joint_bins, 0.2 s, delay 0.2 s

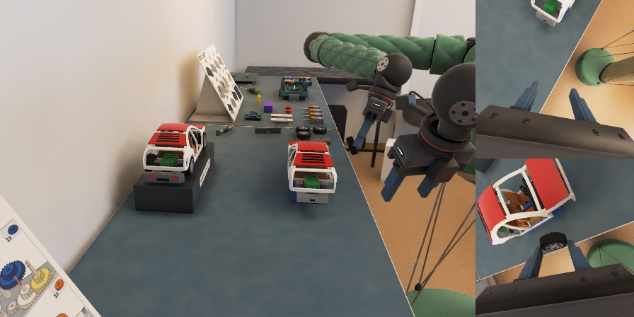R joints 91 6 -89 130 -114 86 -52, 430 241 969, 31 29 -90, 0 -95 -31, 49. L joints 101 124 -86 129 114 -88 -53, 337 632 1025, 21 -38 -90, -87 -50 0, 60. Torso joints 598. Camera 418 1312 1336, 29 -88 -38, -95 -32 1

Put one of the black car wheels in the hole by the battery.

136 107 117 116 118 138 126 91 128 128 128 128 128 128 128 138 128
